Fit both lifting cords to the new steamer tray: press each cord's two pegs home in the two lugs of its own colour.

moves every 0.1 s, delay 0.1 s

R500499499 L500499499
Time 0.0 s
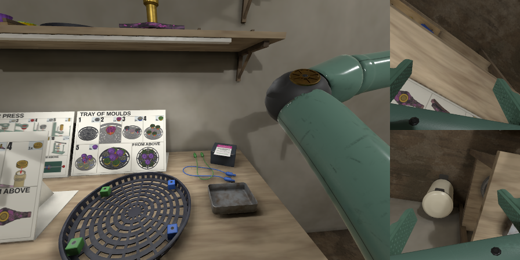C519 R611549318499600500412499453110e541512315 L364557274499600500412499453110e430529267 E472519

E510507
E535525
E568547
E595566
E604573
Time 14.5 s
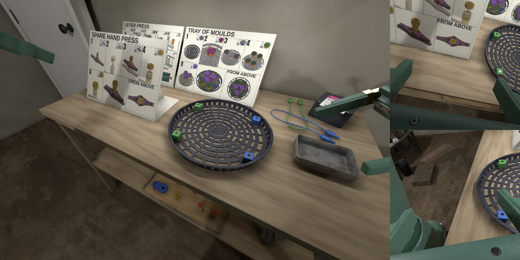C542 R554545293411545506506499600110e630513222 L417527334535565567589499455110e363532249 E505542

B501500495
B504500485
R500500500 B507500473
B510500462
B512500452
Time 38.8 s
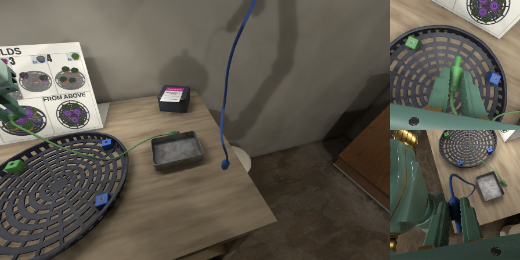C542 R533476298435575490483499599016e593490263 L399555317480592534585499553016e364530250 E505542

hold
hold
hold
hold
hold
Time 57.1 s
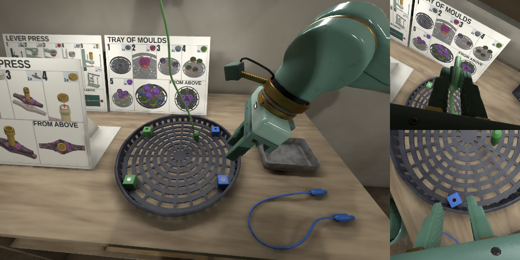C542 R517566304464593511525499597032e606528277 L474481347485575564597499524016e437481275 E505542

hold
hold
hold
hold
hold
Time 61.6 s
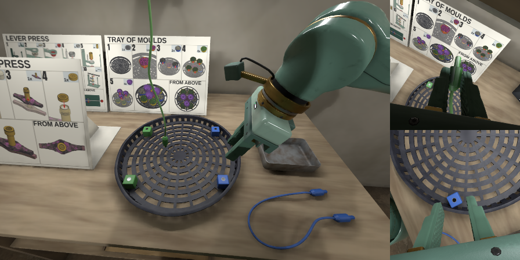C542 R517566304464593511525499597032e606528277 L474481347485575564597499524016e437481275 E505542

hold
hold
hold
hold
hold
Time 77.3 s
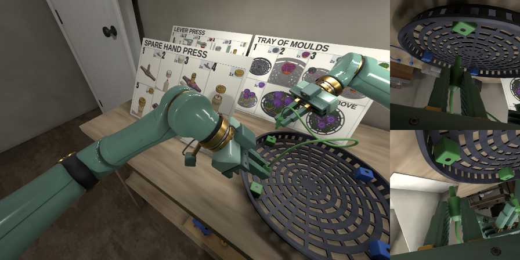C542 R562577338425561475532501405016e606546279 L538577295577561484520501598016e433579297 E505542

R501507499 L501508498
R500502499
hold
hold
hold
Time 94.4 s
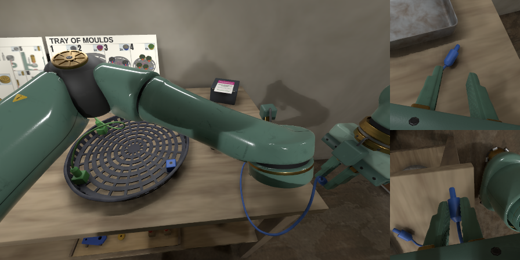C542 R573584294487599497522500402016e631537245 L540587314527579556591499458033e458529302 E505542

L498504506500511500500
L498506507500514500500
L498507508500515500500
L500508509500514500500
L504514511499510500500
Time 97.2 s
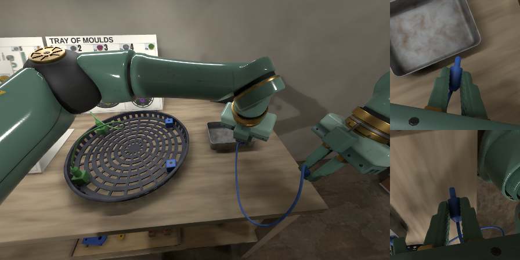C542 R561579296465593492519499402016e629539249 L532584327517594530589498454016e451527303 E505542

R477496504499500504500 L480496508491484504500
R478496504499500505500 L480496507490484503500
R478496504500501505500 L480495507490484503500
R477495504500501505500 L480494508490484502500
R476495503499501504500 L481494508490484501500
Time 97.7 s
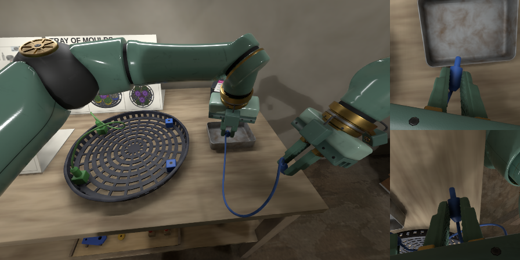C542 R548577299458590492518500402016e625539257 L521582331504599515598499482016e450525303 E505542

R476496504499501504500e491499514 L481495508490484501500
R477495504500501505500 L482495508490484500500
R478495504500501505500 L483494508490484500500
R478495504499501504500 L483494507490484499500
R477495504500501504500 L483495507490484498500
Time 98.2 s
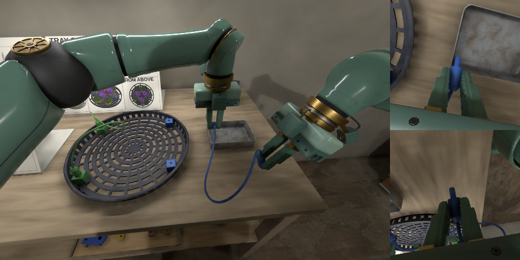C542 R536575301450586491517500401016e621540264 L511579336501600496599499513016e448525303 E505542

R477495504500501505500 L483495508490485498500
R477495504500501505500 L484494508491485497500
R478495504499501505500 L484493508491484497500
R477495504499500504500 L484493508491484496500
R477495504500500504500 L485493508491484495500
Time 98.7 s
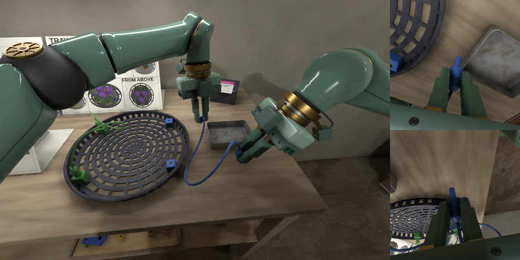C542 R524573304444582491515500401016e615542271 L503576340510597480591500542016e443527304 E505542

R478495504500501505500 L484493508491484495500
R479495504500501505500 L484494509492484494500
R479495505500501505500 L484494511492485494500
R478495505500501504500 L484494511492485493500
R478495504499501504500 L485495510493484493500
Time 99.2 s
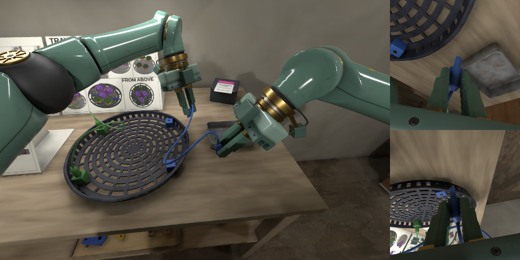C542 R512570307437577491514500401016e608544278 L495572345527591469574500567016e437530305 E505542

R477495503499501505500 L484495510494484493500
R477495503500501505500 L484495510494484492500
R477496504500501505500 L485494510494484491500
R477497504500501504500 L486494511495484491500
R478502504500501504500 L486500511496484491500
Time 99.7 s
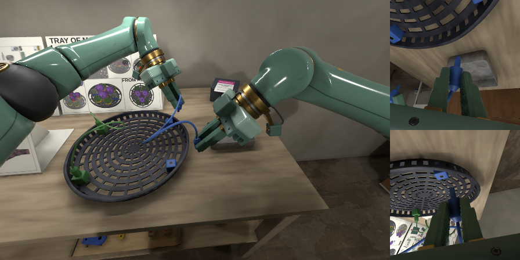C542 R499568309431572491513500401016e600546283 L487570351549582470551500586016e426534305 E505542

R480509504500501505500 L486506511496485491500
R480516504500501505500 L486513511496486490500
R480520504500501505500 L487518511497486490500
R482521503500501505500 L487519510498487491500
R484519503500501504500 L488518508498488492500
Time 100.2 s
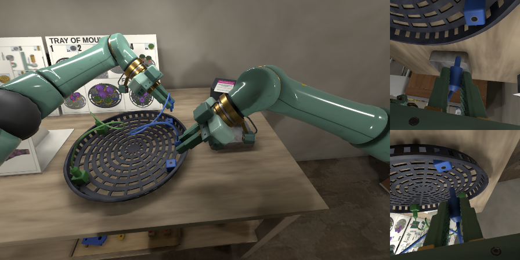C542 R488574312425566492511500401016e593553286 L479574358569570481526501597016e413544302 E505542

R488515503500501503500 L491515506499491493500
R491511502500500503500 L494511505500493495500
R496506500 L497506502
L499502500
L500499499500500500500
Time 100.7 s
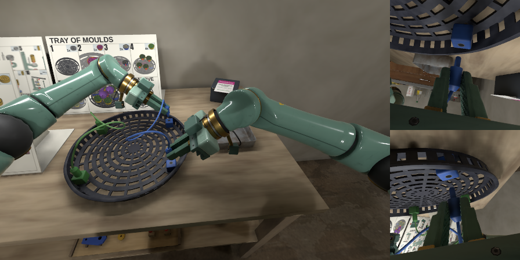C542 R482582313421561492511501401016e589560287 L475582361578561491511501599016e406553299 E505542

hold
hold
R499502500 L501502500
R499505500 L502505499
R499507500 L501507499
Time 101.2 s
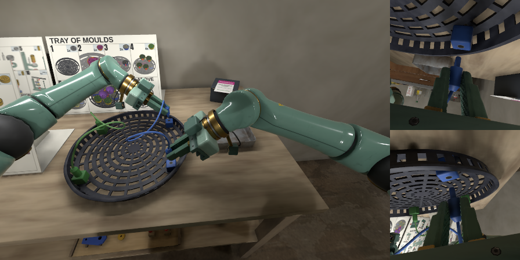C542 R482583313421561492511501401016e589560287 L476582362578561491511501599016e407553299 E505542

R500508500 L500507500
R500508500 L500507500
R501507500 L501507500
R500507500 L501508500
R500508499 L500509500
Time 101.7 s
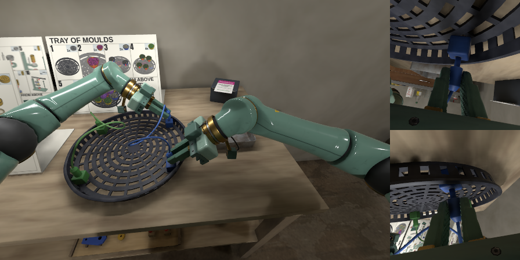C542 R482587314421561492511501401016e589562286 L476586362579561491511501599016e407555299 E505542

R500510499 L501510499
R500512499499500499500e500501499 L501512499
R501512499e500501500 L501512499
R501515499 L500515500
R500516499 L500516500
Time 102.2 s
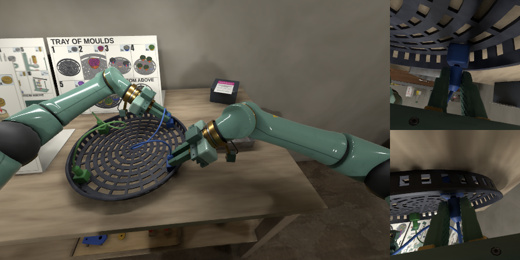C542 R482590315420560493510502401016e590564287 L476590363580560492510499599016e408557300 E505542

R500513499 L500514500
hold
L500512500
R500509500 L500509500
R500505500 L500504500
R500501500 L500501500
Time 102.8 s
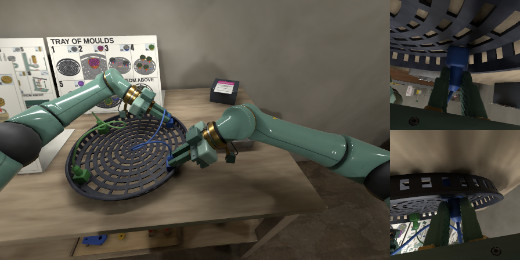C542 R482591314420559493510502401016e590565286 L476590363580560492510500599016e408558300 E505542

R500498500 L500498500
hold
R500497499 L500497499
hold
hold
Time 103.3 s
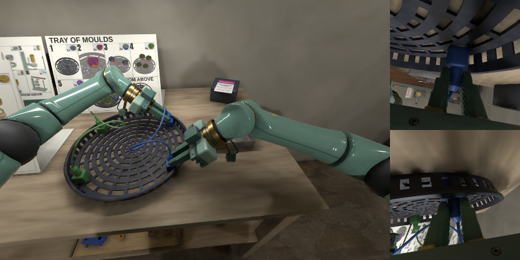C542 R482590314422561492511500401016e589563286 L476589362578561491511501599016e408557299 E505542

hold
hold
R500501499 L500500499
R500501499500500500518 L500501499500500500518
R501501499
hold
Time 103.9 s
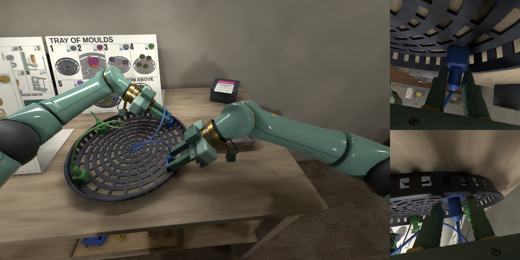C542 R482590314422561492511500401034e589563286 L476590362578562491511501599033e408557299 E505542

hold
R501500500 L499499500
R508497500 L491497500
R517492501 L483494501
R521484501501497497500 L479486501500500503500
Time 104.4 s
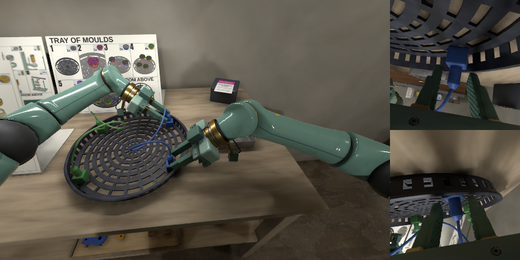C542 R484589314422562492510500401034e590563286 L473589362578561491511501599034e407556299 E505542

R520477500501493494500 L479477502501500506500
R515469499501490491500 L484470501501500509500
R510465498502488489500 L490466500501500511500
R507464497503486488500 L494464500502500513500
R507464497504486487500 L494464500502500513500
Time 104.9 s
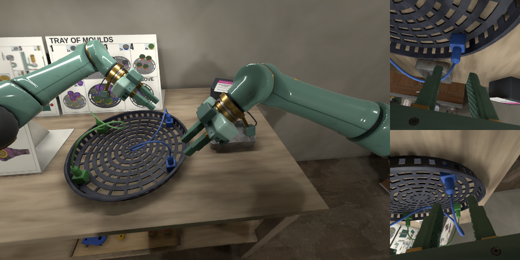C542 R493574314433572482526501403034e592550287 L465575363569572492510501599034e405546299 E505542

R507464497504487488500 L494463500501500512500
R507464498505487488500 L494463500501500512500
R508463499505487488500 L494463500502500513500
R507462499506487489500 L494465500502500512500
R506467499506488491500 L494469500501501511500
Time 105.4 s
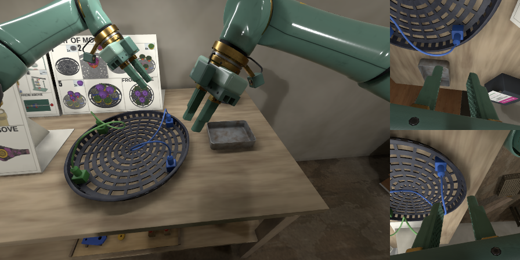C542 R497555313456586475549500413034e582527290 L461555363550586495510500600034e411528300 E505542

R505472500505490492500 L495473500501501510500
R504478501504493494500 L496478500501500507500
R502484500503495496500 L496484500500500505500
R501491500502497497500 L498491500500500503500
hold
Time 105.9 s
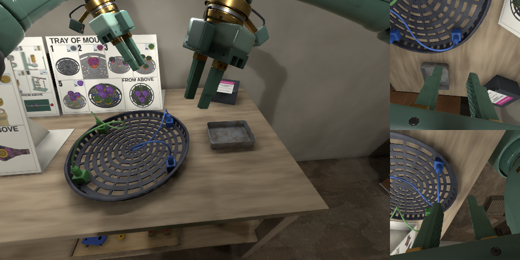C542 R499543314470593477562500421034e574512287 L459544364538592496510500599034e422516300 E505542

R500500499500500500500
R500500499
hold
hold
hold
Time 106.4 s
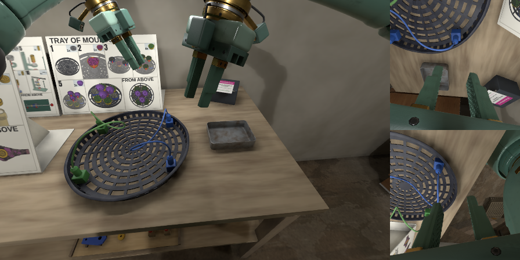C542 R499542314471593477562500422034e573511287 L459544364537593496510500599034e423515300 E505542

hold
hold
hold
hold
L500499499
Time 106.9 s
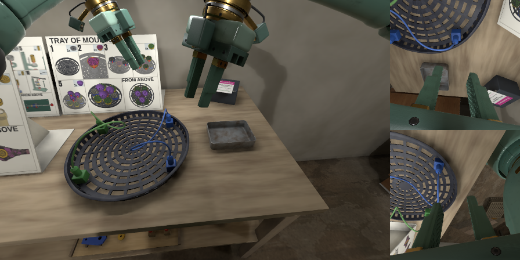C542 R499542314471593477562500421034e573511287 L459544364538593496510500599034e423515300 E505542

done
